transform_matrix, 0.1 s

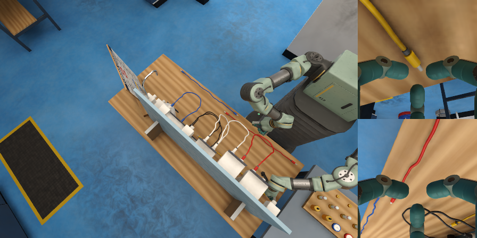R 336 -180 120, 7 -30 -95, 100 0 7, 24, tips 0 -20 132, 18 10 132, -17 10 132. L 619 129 40, 12 25 -96, -99 -1 -12, 24, tips 0 20 132, 17 -10 133, -17 -10 133. Base. Camera 910 -277 1301, -20 -26 -94, -69 72 -5
right matrix: 0.025 0.998 0.065 0.336 0.955 -0.005 -0.295 -0.180 -0.294 0.070 -0.953 0.120; gripper: 0.024; thumb: 0.000 -0.020 0.132; index: 0.018 0.010 0.132; middle: -0.017 0.010 0.132
left matrix: 0.042 -0.992 0.117 0.619 -0.969 -0.012 0.247 0.129 -0.244 -0.124 -0.962 0.040; gripper: 0.024; thumb: 0.000 0.020 0.132; index: 0.017 -0.010 0.133; middle: -0.017 -0.010 0.133
base: 0.000 0.000 0.000

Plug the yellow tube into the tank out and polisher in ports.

right matrix: 0.025 0.998 0.065 0.336 0.955 -0.005 -0.296 -0.180 -0.295 0.069 -0.953 0.120; thumb: 0.000 -0.019 0.132; index: 0.017 0.010 0.132
left matrix: 0.045 -0.985 0.166 0.636 -0.978 -0.009 0.210 0.128 -0.206 -0.172 -0.963 0.006
